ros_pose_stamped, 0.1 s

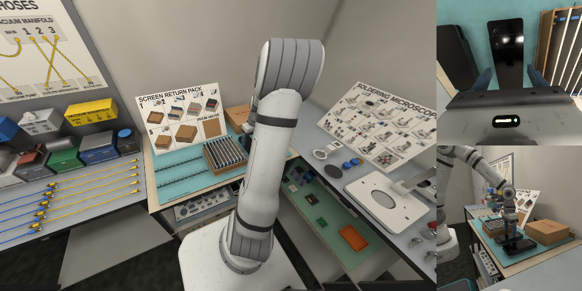R 444 -259 59, 0 0 -100, 0 100 0, 78. Base. Head -23 46. Camera -2 119 612, 64 -27 -72, -39 -92 0
pose: {position: {x: 0.4441, y: -0.2590, z: 0.0591}, orientation: {x: 0.001, y: 1.000, z: 0.000, w: 0.000}}
gripper: {position: 0.0783}
base: {forward: 0.0000, left: 0.0000, turn_left: 0.000}
head: {pan: -0.399, tilt: 0.809}

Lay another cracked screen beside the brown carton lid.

pose: {position: {x: 0.4442, y: -0.2590, z: 0.0479}, orientation: {x: 0.001, y: 1.000, z: 0.000, w: 0.001}}
